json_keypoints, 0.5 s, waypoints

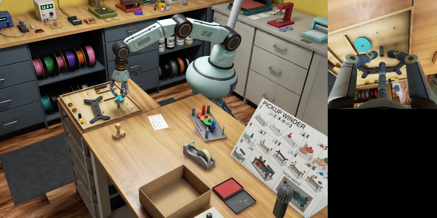R -424 -591 892, -4 -7 -100, 27 -96 6, 26, tips 0 -21 146, 19 11 146, -18 11 146. Base. Camera 481 -1831 1824, -38 74 -56, 89 46 1
{"arm": {"points": [-419.8, -582.6, 1011.4, -430.6, -569.1, 890.4, -418.0, -613.7, 893.2], "thumb": [0.0, -20.9, 145.9], "index": [18.7, 10.9, 146.3], "middle": [-18.4, 10.5, 146.3]}, "base": [0.0, 0.0, 0.000]}

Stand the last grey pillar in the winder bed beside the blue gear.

{"arm": {"points": [-429.2, -588.4, 999.6, -440.3, -575.1, 878.6, -427.6, -620.0, 881.5], "thumb": [0.0, -20.5, 145.9], "index": [18.3, 10.8, 146.4], "middle": [-18.5, 10.5, 146.4]}, "base": [-0.1, 0.0, 0.000]}
